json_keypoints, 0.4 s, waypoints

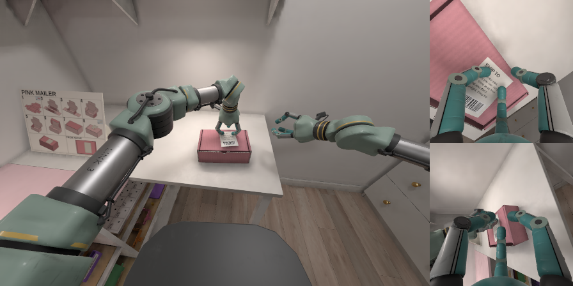R 600 -235 175, 74 49 -46, -49 -7 -87, 26, tips 0 -21 146, 19 10 147, -18 10 147. L 674 -37 99, 30 -2 -95, 95 -9 30, 41, tips 0 28 147, 25 -15 146, -25 -13 147. Base. Camera 107 1 518, 75 4 -66, 5 -100 0
{"right": {"points": [511.4, -293.6, 229.9, 611.7, -233.2, 195.0, 589.2, -236.2, 155.2], "thumb": [0.0, -20.7, 146.5], "index": [18.7, 10.3, 146.6], "middle": [-18.0, 10.4, 146.8]}, "left": {"points": [637.5, -34.6, 213.8, 702.8, -39.6, 108.7, 645.0, -34.4, 90.2], "thumb": [0.0, 28.0, 146.8], "index": [25.1, -15.3, 146.3], "middle": [-24.7, -13.2, 146.7]}, "base": [0.0, 0.0, 0.000]}

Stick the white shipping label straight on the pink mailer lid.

{"right": {"points": [510.9, -188.7, 215.6, 591.6, -121.8, 152.8, 565.2, -138.0, 118.6], "thumb": [0.0, -20.1, 146.5], "index": [18.6, 10.4, 146.8], "middle": [-18.0, 10.5, 146.8]}, "left": {"points": [638.1, -34.9, 206.8, 706.7, -40.4, 102.9, 642.3, -34.5, 82.2], "thumb": [0.0, 27.9, 146.5], "index": [28.0, -16.5, 148.2], "middle": [-30.8, -17.1, 149.3]}, "base": [-0.1, 0.0, -0.001]}
